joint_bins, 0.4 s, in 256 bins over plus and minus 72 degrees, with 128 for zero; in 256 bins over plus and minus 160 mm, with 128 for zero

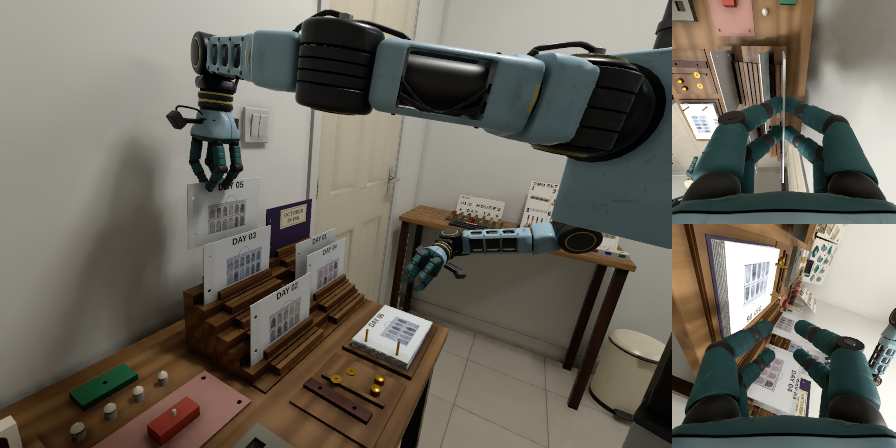R joints 22 13 -44 66 107 -69 -117, 389 80 110, -25 94 -22, -33 13 93, 21, tips 19 -19 131, 19 19 131, -19 19 131, -19 -18 131. L joints 97 60 -89 55 -92 95 20, 538 521 334, 4 1 -100, 90 43 4, 0, tips 18 5 129, 19 -6 130, -19 -6 130, -19 5 130. Torso joints 812. Base. Camera -101 684 454, 78 -56 -28, -56 -83 8

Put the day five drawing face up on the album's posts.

126 124 137 125 140 114 104 53 128 128 128 128 128 128 128 128 128 128 127 128 130 127 129 131 131 139 133 0 128 128 128 128 128 128 128 128 128 128 128 128 128 128 128 128
